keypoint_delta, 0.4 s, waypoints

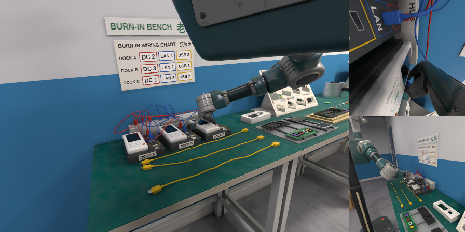R 178 298 792, 63 67 39, -48 -7 88, 0, tips 13 36 124, 16 57 126, 7 45 63, -10 43 56, -22 42 51. Base. Camera 345, -2 31 95, 100 7 0

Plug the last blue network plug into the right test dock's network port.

R500495498502500493497500501t500498500i500502500m500500500r500500500l500500500 B500500500
